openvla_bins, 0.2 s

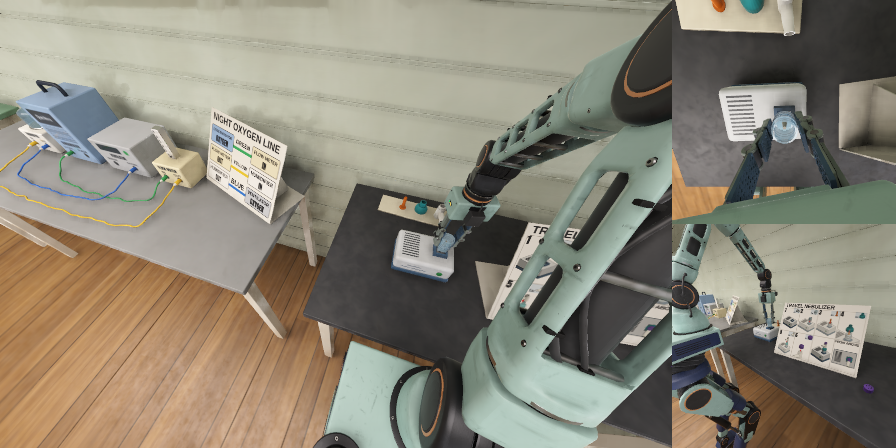R 323 45 685, 0 61 79, 100 5 -4, 38. Base. Camera 708, 0 -62 -79

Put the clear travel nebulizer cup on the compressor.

128 130 131 128 128 128 53 128 128 128
